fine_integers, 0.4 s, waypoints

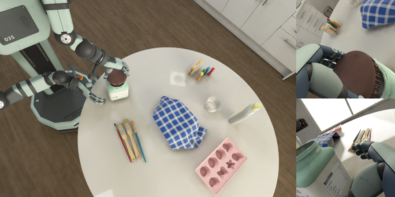R 419 171 68, 33 92 -21, 94 -34 0, 81, tips 13 -28 93, 18 106 93, 3 107 94, -10 107 91. L 450 238 169, 4 1 -100, -41 -91 -2, 81, tips 12 12 103, 18 -90 104, 3 -88 105, -11 -84 102. Camera 816 17 833, -26 36 -90, 63 77 12
41907,17115,6823,-16383,-11516,-13205,8060,1292,-2759,9281,1773,10609,9337,291,10684,9393,-1048,10727,9112,44970,23799,16937,-30546,6526,-531,8060,1226,1196,10265,1800,-8975,10391,310,-8777,10545,-1067,-8443,10210

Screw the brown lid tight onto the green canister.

42318,18558,6505,-16386,-11526,-13201,8060,1292,-2659,9281,1773,10509,9337,291,10584,9493,-1048,10627,9212,45095,23726,15670,-30544,6525,-530,7285,1183,-912,10665,1700,-8075,10691,350,-8098,10563,-967,-7743,10310
